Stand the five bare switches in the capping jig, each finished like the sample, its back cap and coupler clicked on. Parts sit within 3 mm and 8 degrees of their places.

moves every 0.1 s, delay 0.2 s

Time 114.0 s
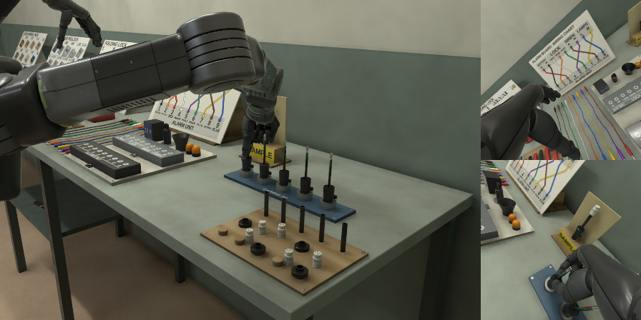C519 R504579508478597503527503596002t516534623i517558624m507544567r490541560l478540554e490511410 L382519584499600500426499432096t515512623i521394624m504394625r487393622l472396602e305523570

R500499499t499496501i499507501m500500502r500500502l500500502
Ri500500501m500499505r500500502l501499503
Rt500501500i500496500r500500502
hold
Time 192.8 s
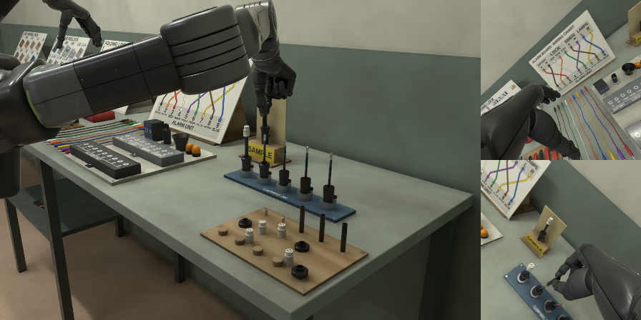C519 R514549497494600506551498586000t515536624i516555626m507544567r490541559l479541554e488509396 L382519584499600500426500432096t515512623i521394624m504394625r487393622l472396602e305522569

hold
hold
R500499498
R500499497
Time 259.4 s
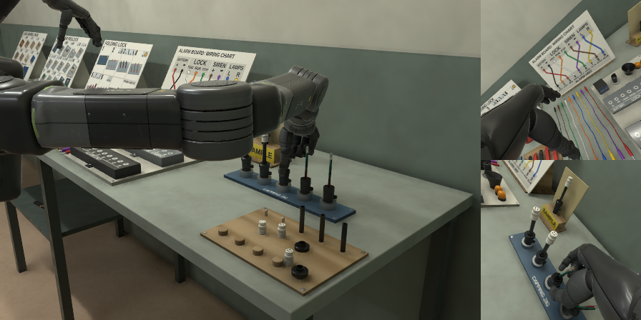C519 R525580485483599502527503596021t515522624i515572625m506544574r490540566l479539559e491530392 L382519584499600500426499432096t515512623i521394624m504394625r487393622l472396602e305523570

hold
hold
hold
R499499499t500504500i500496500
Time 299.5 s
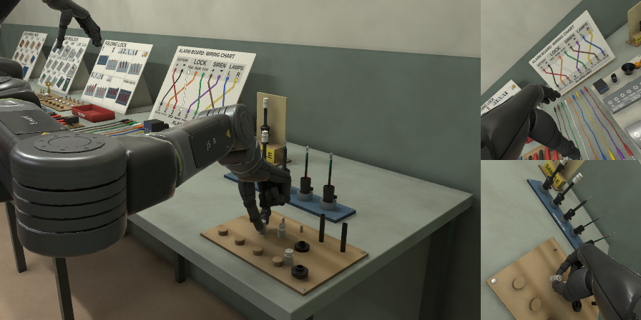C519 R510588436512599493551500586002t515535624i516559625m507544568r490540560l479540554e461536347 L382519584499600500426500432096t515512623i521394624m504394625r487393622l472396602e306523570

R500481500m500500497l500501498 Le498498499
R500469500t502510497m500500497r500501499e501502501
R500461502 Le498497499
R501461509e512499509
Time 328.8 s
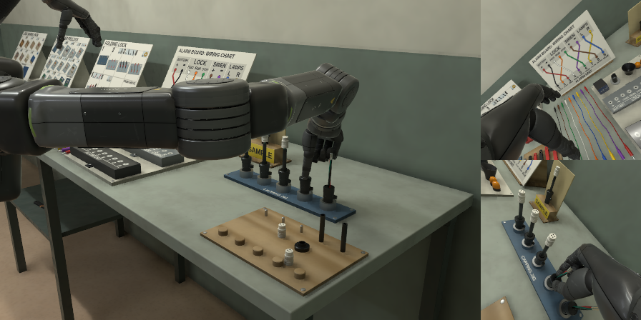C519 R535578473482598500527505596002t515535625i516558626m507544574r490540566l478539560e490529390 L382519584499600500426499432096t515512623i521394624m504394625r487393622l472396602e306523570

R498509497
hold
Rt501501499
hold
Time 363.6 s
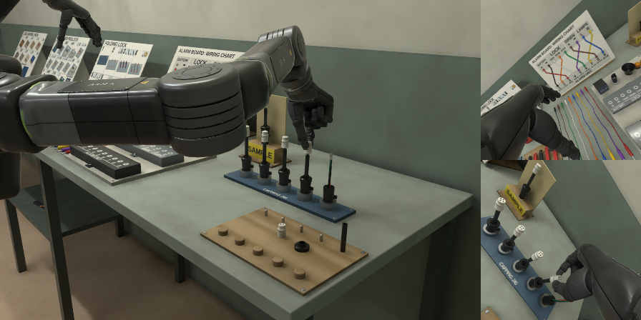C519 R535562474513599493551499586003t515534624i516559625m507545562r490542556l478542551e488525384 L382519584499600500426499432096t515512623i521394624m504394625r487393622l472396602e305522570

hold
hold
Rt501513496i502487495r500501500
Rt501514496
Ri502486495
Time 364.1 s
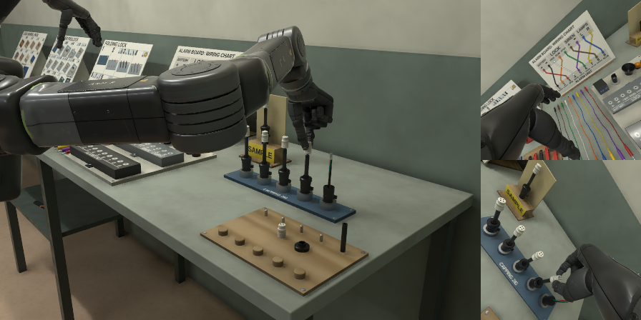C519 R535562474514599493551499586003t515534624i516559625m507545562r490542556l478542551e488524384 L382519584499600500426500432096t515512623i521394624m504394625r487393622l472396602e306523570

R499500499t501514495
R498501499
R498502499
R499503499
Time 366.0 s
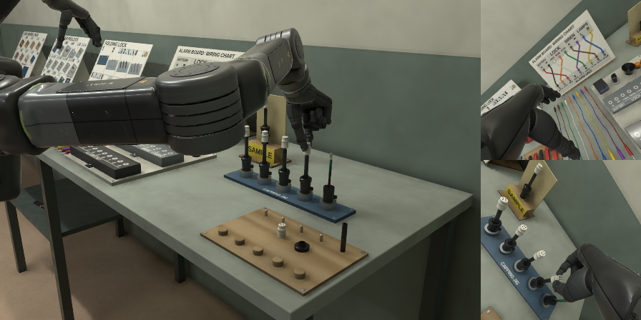C519 R534562473514599493551499586002t515535624i516558625m507545562r490543556l478542551e488524383 L382519584499600500426499432096t515512623i521394624m504394625r487393622l472396602e306523570

R499497499
R499496499
hold
R499496500
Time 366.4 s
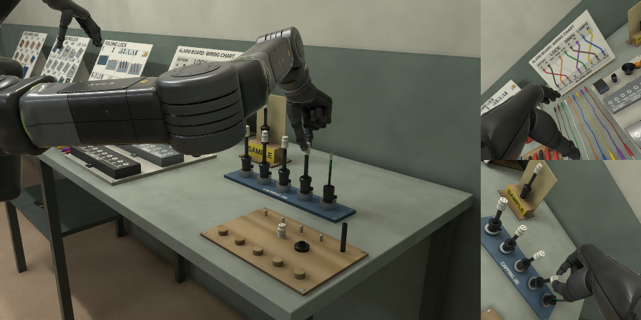C519 R534562473513599493551499586002t516534624i516558625m507545562r490543556l478542551e488524383 L382519584499600500426499432096t515512623i521394624m504394625r487393622l472396602e306523570

hold
hold
hold
R499500499
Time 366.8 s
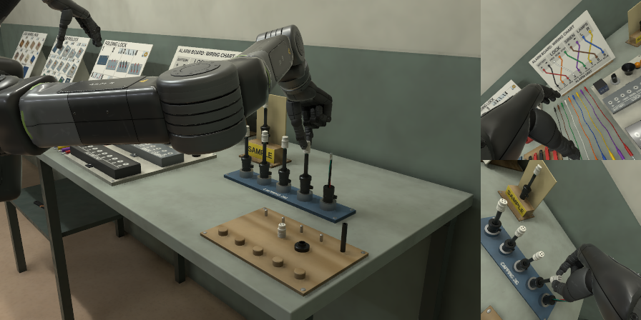C519 R534561473514599493551499586002t516534624i516558625m507545562r490543556l478542551e488524384 L382519584499600500426500432096t515512623i521394624m504394625r487393622l472396602e306523570

R499502499
hold
hold
hold
Rt500514496
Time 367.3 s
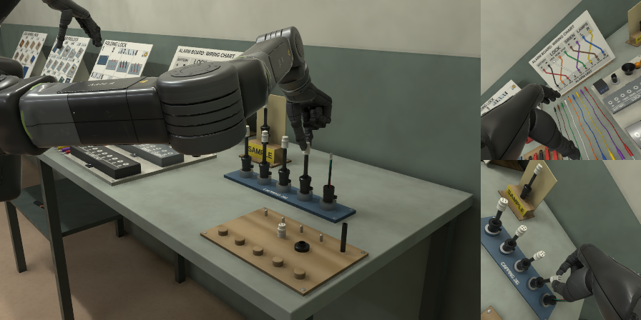C519 R534562473514599493551499586002t516534624i516558625m507545562r490543556l478542551e488524383 L382519584499600500426499432096t515512623i521394624m504394625r487393622l472396602e306523570

Rt500508498i501495499m500500501
Rt499490503i499514503m500500502r500499501
Rt499469502i498528502m499499507r500498504l500499501
Rt499463501i498544498r500496505l501498505
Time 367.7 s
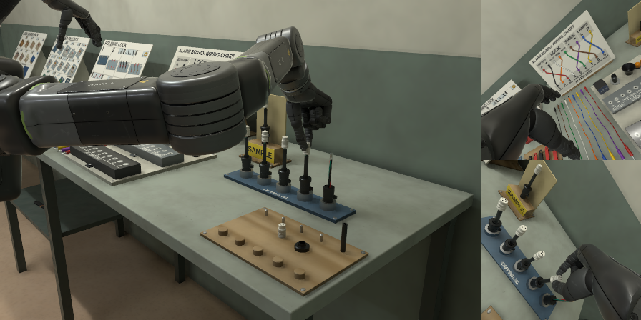C519 R534562473514599493551499586003t515535624i516559626m507545563r490543556l478542551e488524383 L382519584499600500426499432096t515512623i521394624m504394625r487393622l472396602e306523570

Rt501467497i500533496m499499508r500499505l501497506
Rt501479496i502519496m500500506r500500503l501498506
Rm500500504r500499503
Rr500500502
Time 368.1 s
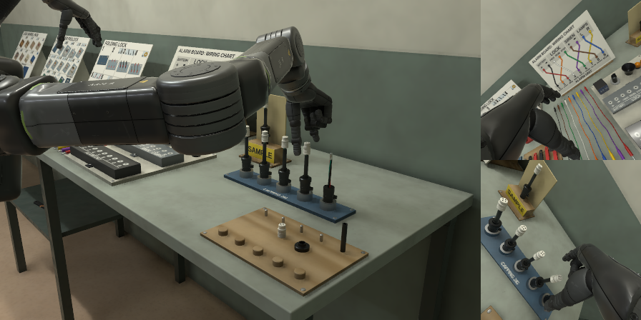C519 R534562473513599493551499586062t515496625i514602625m506544571r490540562l479539556e488524383 L382519584499600500426499432096t515512623i521394624m504394625r487393622l472396602e306523570

Ri500501500r500500502l500500501
R499498499t500506501i500497501r500501502l500500501
R500490499t500512501i499492501
R499481497500499500500t500514500i499488501
R497479485500494501500t500512496i500486497
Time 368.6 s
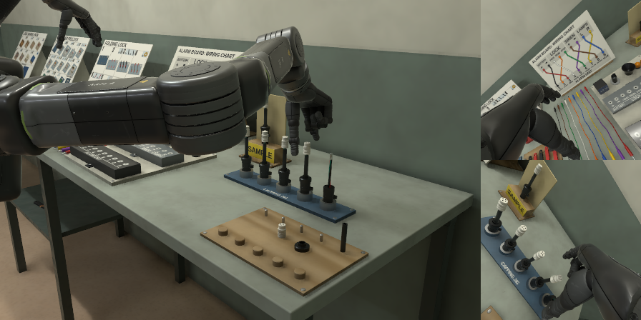C519 R534562473513599493551499586070t515490624i516605624m506544574r490540565l479539559e488524383 L382519584499600500426499432096t515512623i521394624m504394625r487393622l472396602e306523570

R495485470500489503500t500511490i500487491
R495494459501486504500t501512484i501487484
R494502455501484504500t500509486i501489486
R494511456501485504500t500509492i501490492
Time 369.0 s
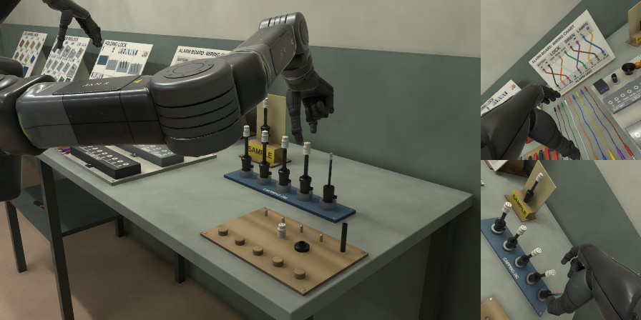C519 R533555468512599494545500589043t516507620i515587622m506544574r490540566l479539559e486524379 L382520584499600500426499432096t515512623i521394624m504394625r487393622l472396602e306523570

R494516458500486504500t499503498i499500502
R495519459500486503500t500500499i500498499
R494519458500486503500t500502499i500498498
R494519457501486504500i501494497m500500499
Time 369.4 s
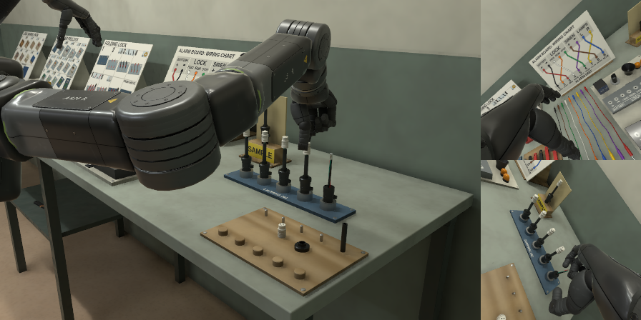C519 R531559450508600497525501597026t516519607i516575609m506544574r490540566l479539559e479528366 L382519584499600500426500432096t515512623i521394624m504394625r487393622l472396602e306523570

R493520457501486504500t500502500i500499500m500500501
R494522457500486504500i500499500m500499500
R494523461500487503500t501503499i501497499m500500498r500500498l500501498
R496531473500491502500t500499500i500500499m501500500r500500501l500501500
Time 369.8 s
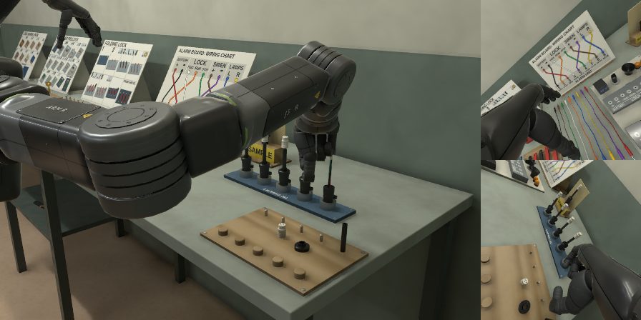C519 R528568433504600500505500600023t516520606i517571607m506544574r490540566l479539559e472532357 L382519584499600500426499432096t515512623i521394624m504394625r487393622l472396602e306523570

R498538488500495501500t501500500i500501500m500500501r500500501l500500501
R500538497
R499533499
R499524500
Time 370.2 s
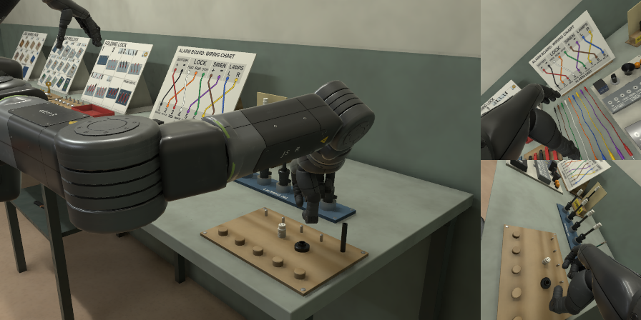C519 R526580421501600500491500600022t516521606i517571607m506544574r490540566l479539559e469533354 L382519583499600500426500432096t515512623i521394624m504394625r487393622l472396602e306523570

R498516500
R499508501
hold
hold
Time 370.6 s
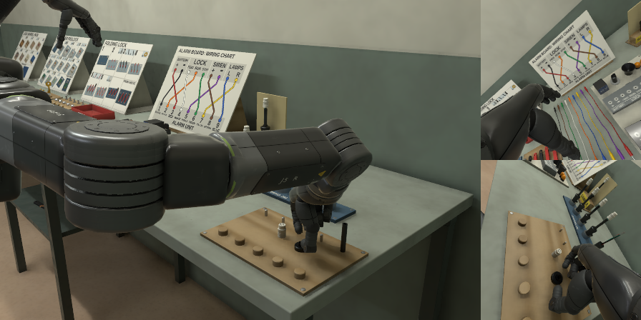C519 R526592421500600500491500600022t517521606i517572607m506543574r490540566l479539560e469534354 L382519584499600500426500432096t515512623i521394624m504394625r487393622l472396602e306523570

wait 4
R499499501
hold
hold
hold
R500500500
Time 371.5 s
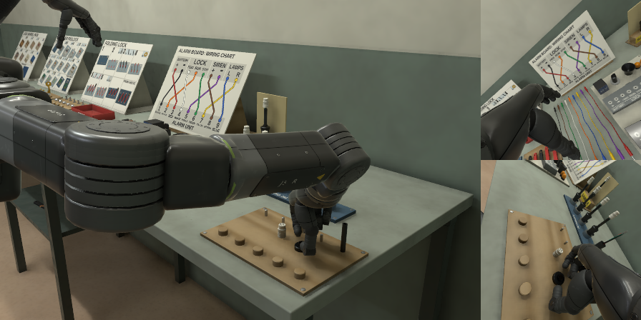C519 R526593422501600500491500600022t517521606i517572607m506543574r490540566l479539560e469534354 L382519584499600500426500432096t515512623i521394624m504394625r487393622l472396602e306523570

R501501500
R501502500
R501503500
R500504499
R499504499
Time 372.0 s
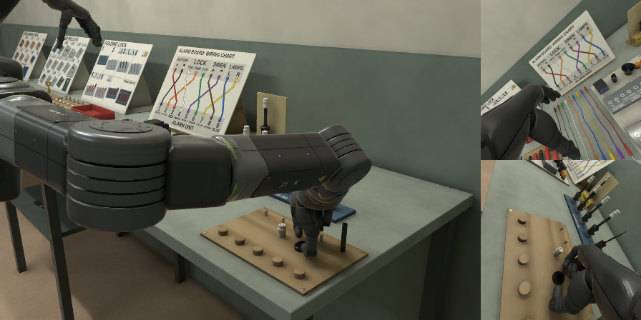C519 R527593422500600500491500600022t517521606i517572607m506543574r490540566l479539560e469534354 L382519584499600500426500432096t515512623i521394624m504394625r487393622l472396602e306523570

R499504500
R499503500
hold
R500501500i500501501
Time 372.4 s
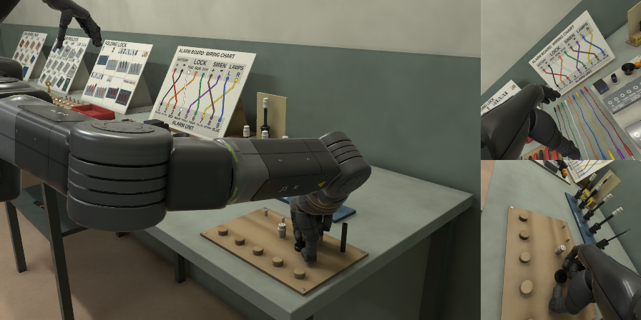C519 R527596422500600500491500600022t517521606i517572607m506543574r490540566l479539560e470534355 L382519584499600500426500432096t515512623i521394624m504394625r487393622l472396602e306523570

hold
Rt499501500i499501501
Ri499502501
hold
Ri499502502
Rt501505500i500496501
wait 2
Ri500496500
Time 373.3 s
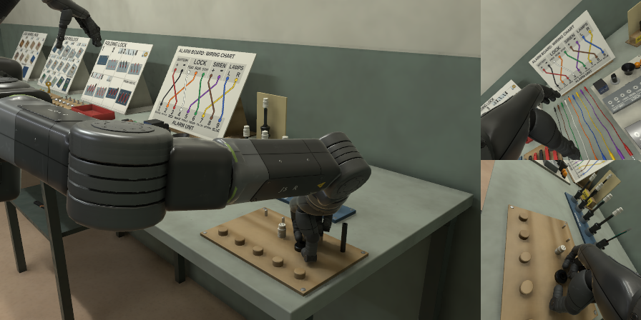C519 R527596422501600500491500600020t516523606i517571607m506543574r490540566l479539560e470534355 L382519584499600500426500432096t515512623i521394624m504394625r487393622l472396602e306523570

Ri500496501
Rt500502501i500496501
R499501499i500498501
Rt500500499i500499500m500500499r500500499l500500499
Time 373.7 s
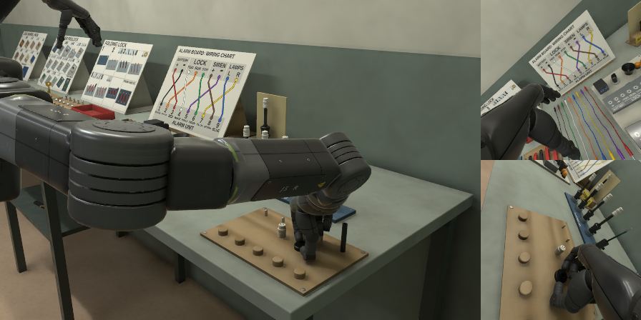C519 R527596422501600500491500600013t517527606i517567607m506543574r490540566l479539560e470534355 L382519584499600500426500432096t515512623i521394624m504394625r487393622l472396602e306523570

R499500499t500502499i500497499m500500497r500500497l501500497
R499499499
R500495499t500504499i500496499m500500497r500500497l501500497
R500492499m500500497r500500497l500500497
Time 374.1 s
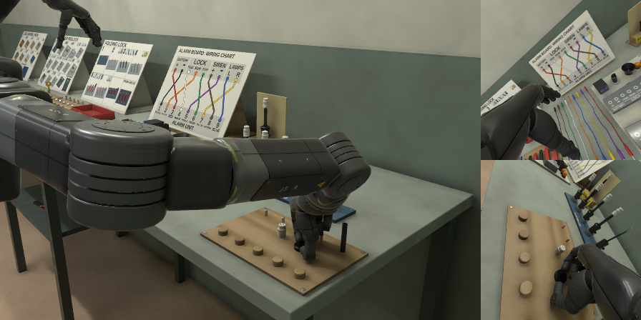C519 R527596422501600500491500600012t517527606i518565607m506543573r490540565l479539559e470534355 L382519584499600500426500432096t515512623i521394624m504394625r487393622l472396602e306523570

R500490500i501496499m500500497
R499490500t501504499m500500497r500500497l500500498
R499491501m500500497r500500497l500501498
R499492500m500500497r500501498
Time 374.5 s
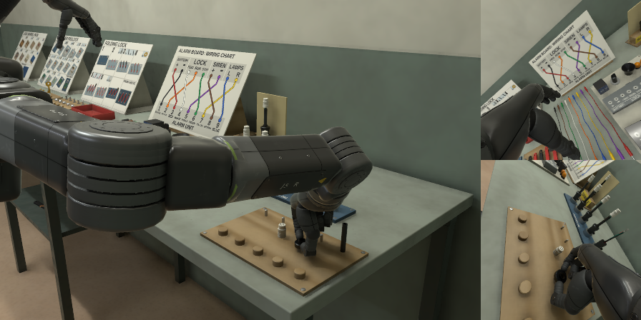C519 R527593421501600500491500600011t517528606i518565607m506543569r490540561l479539555e469534354 L382519584499600500426500432096t515512623i521394624m504394625r487393622l472396602e306523570

R500494500
R500496500m500501498r499501499l500501499
hold
hold
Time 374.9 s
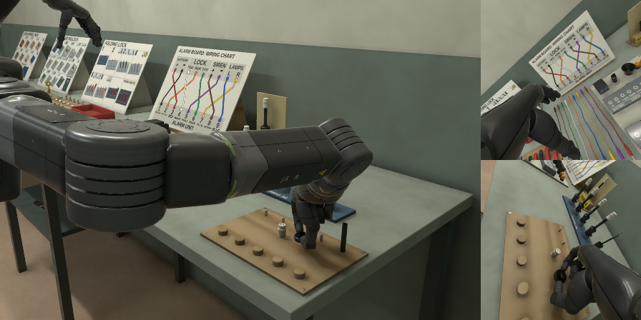C519 R527591421501600500491500600011t518528607i518565608m506543565r491541559l479540553e469534354 L382519584499600500426500432096t515512623i521394624m504394625r487393622l472396602e306523570

R497499498500501500500
R495499495500503500500
R492499492500505500500
R490499490500506500500
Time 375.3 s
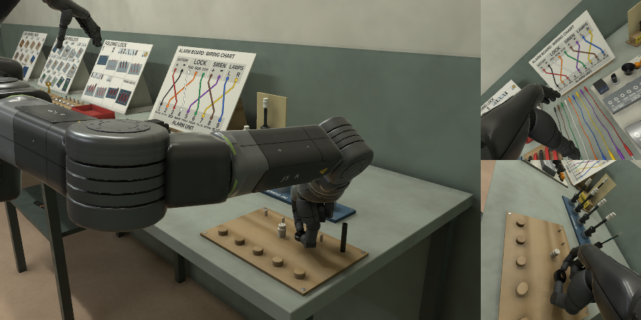C519 R527590421500600500491500600011t518528607i518565608m506544564r490541558l478541552e469534354 L382519584499600500426499432096t515512623i521394624m504394625r487393622l472396602e306523570

R489498489500507500500
R489498488500507501500
R489499489500507501500
R489499490500507500500
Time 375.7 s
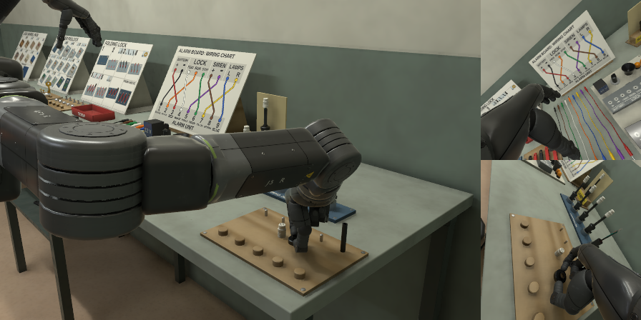C519 R523590417500600500500500600011t518528607i518565608m506544564r490541558l478541552e464533349 L382519584499600500426499432096t515512623i521394624m504394625r487393622l472396602e306523570

R490498490500507500500
R491498490500507500500
R492499490500506500500
R493499491499505500500
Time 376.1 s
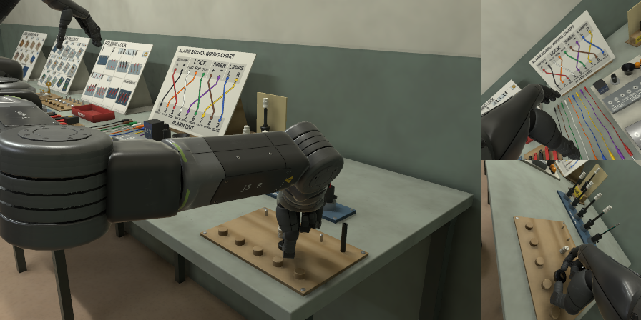C519 R519590413500600500510500600011t518528607i518565608m506544564r490541558l478541552e457533344 L382519584499600500426500432096t515512623i521394624m504394625r487393622l472396602e306523570

R495499494499504500500
R496500497500503500500
R498501499
R499502499
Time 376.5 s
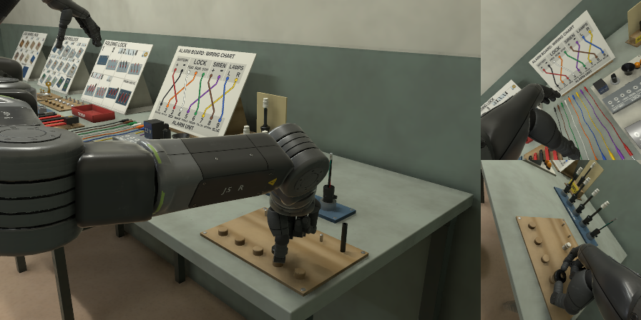C519 R516590409500600499518501598011t518528607i518565608m506544564r490541558l478541552e453532341 L382519584499600500426500432096t515512623i521394624m504394625r487393622l472396602e306523570

R499503500
R499504500
R499504500
R500505500
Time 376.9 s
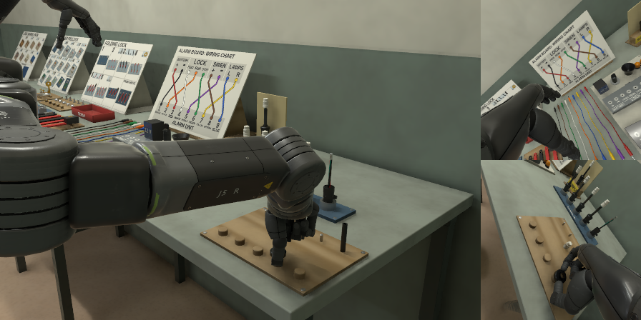C519 R516591409500600499519501598011t518528607i518565608m506544564r490541558l478541552e452532341 L382519584499600500426500432096t515512623i521394624m504394625r487393622l472396602e306523570

R500504500
R500504500
R499503500
hold
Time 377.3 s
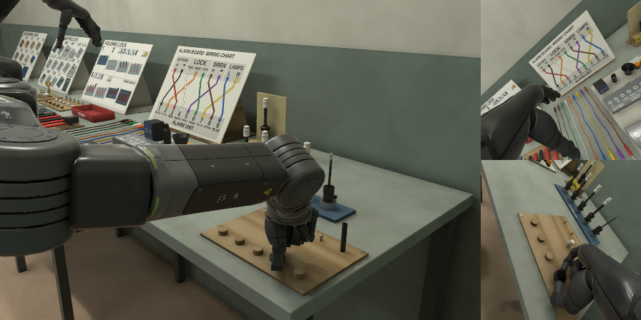C519 R516593409500600499519501598011t518528607i518565608m506544564r490541558l478541552e452532341 L382519584499600500426500432096t515512623i521394624m504394625r487393622l472396602e306523570

hold
hold
Rt500502499i500498499
Rt500499500i500499500
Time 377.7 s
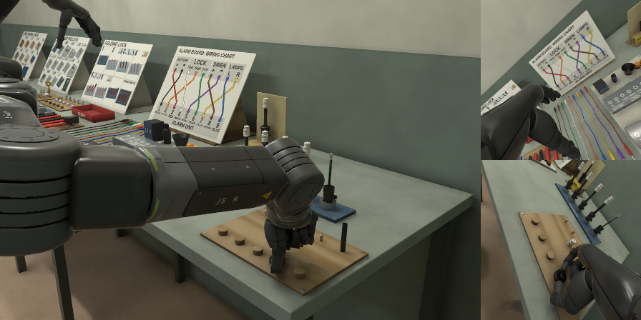C519 R515594409500600499519501598011t518529607i518565608m506544564r490541558l478541552e452532341 L382519584499600500426500432096t515512623i521394624m504394625r487393622l472396602e306523570

Ri500501500
Rt500498500i500502500
Rt500498500i500503500
Rt500497500i500503500
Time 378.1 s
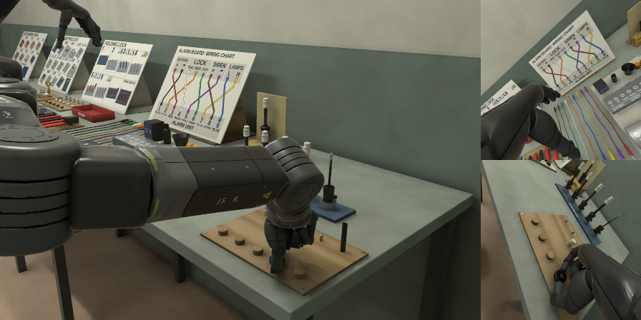C519 R515594409500600499519501598013t518527607i518565608m506544564r490541558l478541552e452532341 L382519584499600500426500432096t515512623i521394624m504394625r487393622l472396602e306523570

Rt499492500i499508500m500499504r500500502l500499502
Rt498492500i499509500m500500506r500498503l500499504
Rt498494500i499507500m500499507r500499506l500499503
Rm500500506
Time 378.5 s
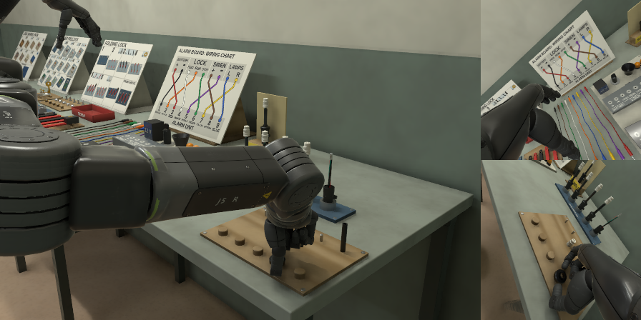C519 R515594409500600499519501598021t517521607i517572608m506544566r490541559l478540553e452532341 L382519584499600500426500432096t515512623i521394624m504394625r487393622l472396602e306523570

Rt500499500l500500502
Rr500500502
Rm500500501r500500502
Rl501500502
hold
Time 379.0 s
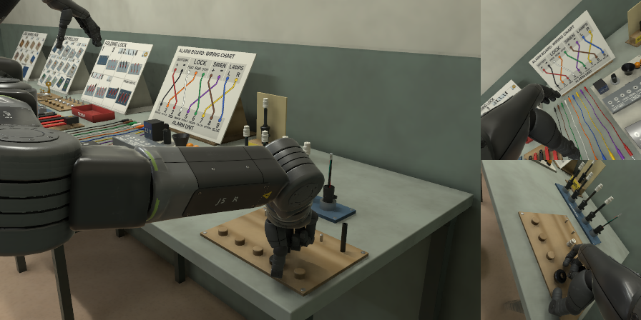C519 R515594409500600499519501598028t516517607i517577608m506544574r490540565l478540557e452532341 L382519584499600500426500432096t515512623i521394624m504394625r487393622l472396602e306523570

hold
Rl500499501
R500498501
R499496500
R499495500500501501500
R499494500501502504500
R500494500502504507500
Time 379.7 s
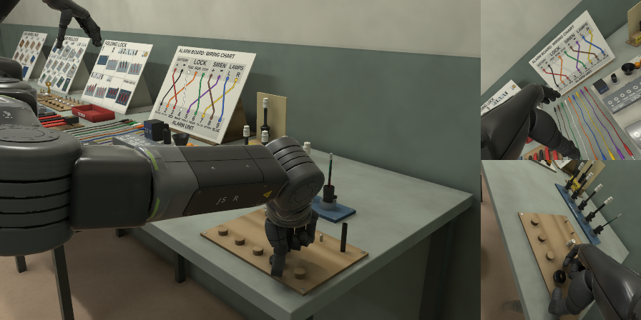C519 R515594409500600499519501598028t516517607i517577608m506543574r490540566l478539560e452532341 L382519584499600500426500432096t515512623i521394624m504394625r487393622l472396602e306523570

R500495500502505509500
R500496500502504509500
R500496501502503507500
R499496501501503505500
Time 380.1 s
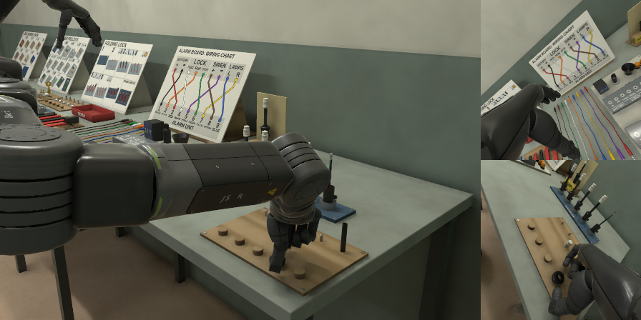C519 R515592409491600502524500597028t516517607i517577608m506543574r490540566l478539560e453532342 L382519584499600500426500432096t515512623i521394624m504394625r487393622l472396602e306523570

hold
R499499500500501501500
hold
hold
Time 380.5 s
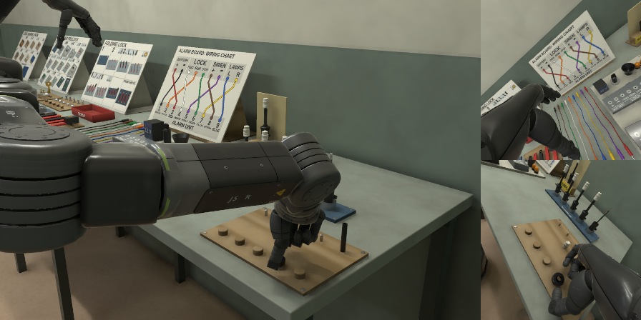C519 R515591409484599504527500596028t516517607i517577608m506543574r490540566l478539560e454532342 L382519584499600500426500432096t515512623i521394624m504394625r487393622l472396602e306523570

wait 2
Rt501498504i499503505
Rt502491513i498512514
Rt500481516i498522515
Rt497475511i500523509
Rt499481504
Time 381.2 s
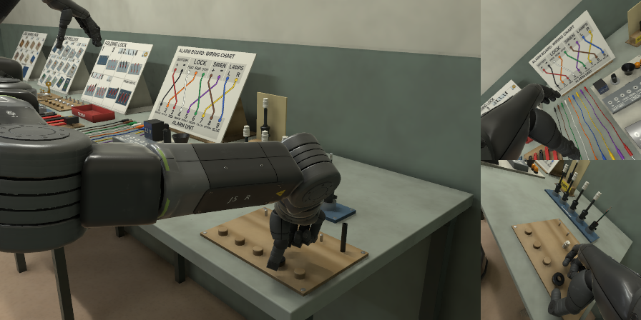C519 R514591409484599504528500596034t517514612i515582615m506543574r490540566l478539560e454532342 L382519584499600500426500432096t515512623i521394624m504394625r487393622l472396602e306523570

Rt500489500i501506500
Rt499496500
Rt499499500
Rt499506501i500498501
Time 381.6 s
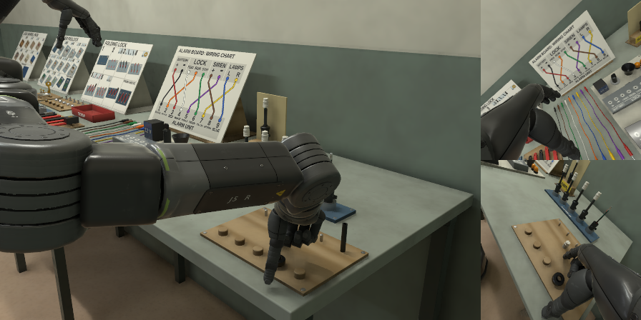C519 R514591409484599504528500596071t516489623i515605624m506543574r490540566l478539560e454532342 L382519584499600500426500432096t515512623i521394624m504394625r487393622l472396602e306523570

R501499500t500512501i500493501
Rt500516501i500488501
R501499500t500513500i500487500
Rt500512500i500489500
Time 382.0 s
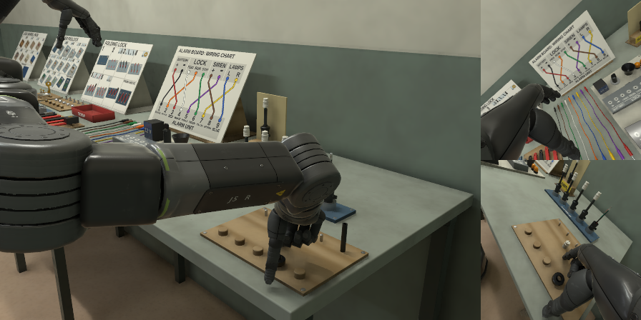C519 R515591409484599504528500596063t515494624i515601625m506543574r490540566l478539560e454532342 L382519584499600500426500432096t515512623i521394624m504394625r487393622l472396602e306523570

Rt500513500i500488500
Rt500514500i500488500
Rt500511500i500488500
Rt500501500i500498500
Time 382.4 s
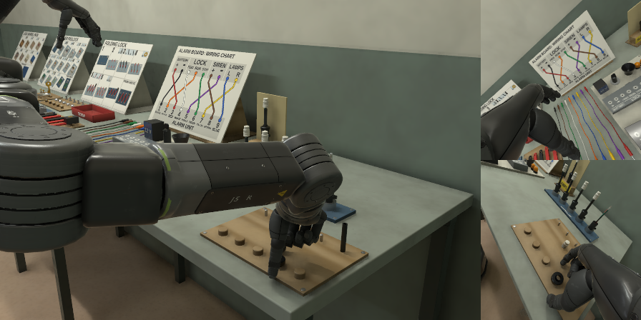C519 R515591409483599504528500596038t515511624i515585626m506543574r490540566l478539560e454532342 L382519584499600500426500432096t515512623i521394624m504394625r487393622l472396602e306523570

Rt500505499i500494499m500500498r500500498l501501499
Rt500501500i500496500m500500501r501500500l501500500
Rt500501500i500497500m500500501
Rt500505499i500494499m500500499r500500499l500500499
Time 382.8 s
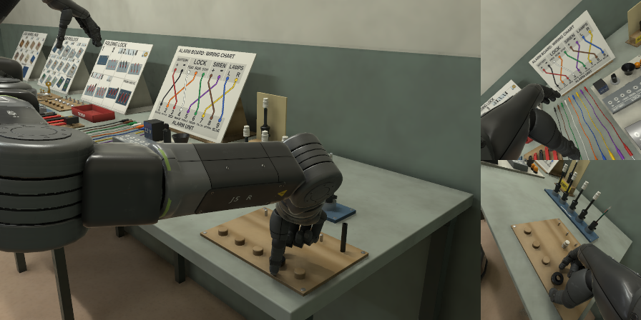C519 R515591409484599504528500596025t515520624i515576625m506544574r490540566l479539559e454532342 L382519584499600500426500432096t515512623i521394624m504394625r487393622l472396602e306523570

Rt500501500i500499500m500501500r499500500l500501500
Ri500499500m500500501l500500501
Rt500502501i500498501m500500501r500500501l500500501
hold
Rt500504500i500496500
Rt500505500i500494500
